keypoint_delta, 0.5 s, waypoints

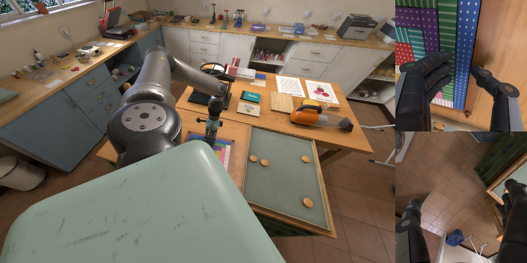R 462 285 -247, 0 100 0, -44 0 90, 126, tips 0 -75 145, 23 74 147, 0 74 147, -23 74 147. L 79 688 492, -5 98 -20, 25 21 95, 29, tips 0 24 145, 23 -22 147, 0 -23 147, -23 -22 147. Base. Head 64 52. Camera 727, 0 79 62, 100 0 0

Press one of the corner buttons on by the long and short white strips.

R499500500500499500500499500 L499500495501500503498498495t500501500i500499500m500499500r500499500 B500500500 E500500
